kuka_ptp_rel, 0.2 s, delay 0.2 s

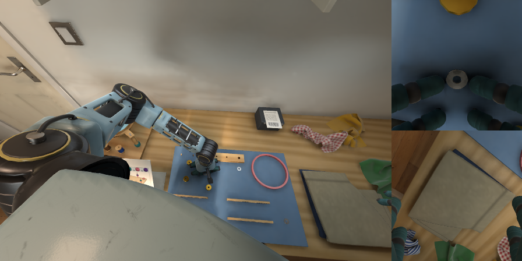R joints 89 94 -90 113 90 -88 -41, 377 -441 282, 0 0 -100, 50 87 1, 112, tips 19 -66 131, 19 66 131, -19 66 131, -19 -66 131. L joints 61 33 -112 102 54 -61 34, 330 105 0, 0 0 -100, -64 77 0, 21, tips 19 18 109, 19 -18 109, -19 -18 109, -19 18 109. Torso joints 802. Base. Head 29 57. Camera 113 32 708, 47 26 -84, 48 -88 0

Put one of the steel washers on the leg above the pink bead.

R: PTP_REL {A1 0.01, A2 0.06, A3 0.01, A4 0.08, A5 0.00, A6 -0.01, A7 0.03}
L: PTP_REL {A1 0.00, A2 0.03, A3 -0.01, A4 0.06, A5 -0.05, A6 0.00, A7 0.04}
L: GRIP(6.4)
L: SET_thumb({thumb_x 0.0, thumb_y -1.8, thumb_z -0.2})
L: SET_index({index_x 0.0, index_y 1.3, index_z -0.1})
L: SET_middle({middle_x 0.0, middle_y 1.3, middle_z -0.1})
L: SET_ring({ring_x 0.0, ring_y -1.7, ring_z 0.3})
